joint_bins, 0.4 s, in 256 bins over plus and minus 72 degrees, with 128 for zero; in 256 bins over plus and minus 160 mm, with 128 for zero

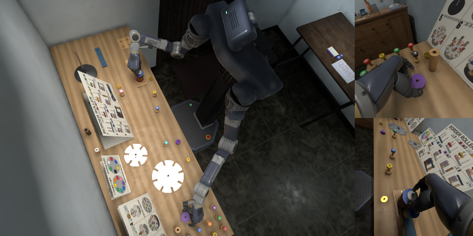R joints 76 27 -47 90 60 -104 -63, 383 -330 106, -13 10 -99, 61 79 0, 15, tips 15 26 125, 15 67 126, 6 45 65, -10 42 58, -21 40 53. L joints 69 35 -44 61 0 -51 74, 496 623 46, 42 -2 -91, -4 -100 0, 43, tips 15 -7 124, 16 -86 125, 6 -43 74, -10 -40 66, -21 -39 59. Torso joints 651. Base. Camera 656 430 1393, -26 -26 -93, -89 44 13

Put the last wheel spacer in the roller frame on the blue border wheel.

128 128 128 128 128 128 128 57 128 123 128 128 134 128 128 128 128 128 128 128 128 128 128 128 128 128 128 128 128 128 114 128 128 128 128 128 128 128 128 128 128 128 128 128 128 128 128 128 128 128
